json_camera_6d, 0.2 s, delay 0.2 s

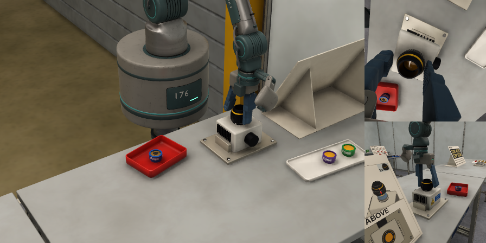R 197 -8 1805, 1 84 54, 62 42 -66, 69. Base. Camera 1082, -1 -84 -54
{"arm": {"position": [0.197, -0.008, 1.805], "rotation": [0.781, -0.344, 0.520, 0.624, 0.416, -0.662], "gripper": 0.069}, "base": [0.000, 0.000, 0.000]}

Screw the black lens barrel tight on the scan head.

{"arm": {"position": [0.204, -0.012, 1.811], "rotation": [0.571, -0.448, 0.688, 0.821, 0.301, -0.485], "gripper": 0.069}, "base": [0.000, 0.000, -0.001]}
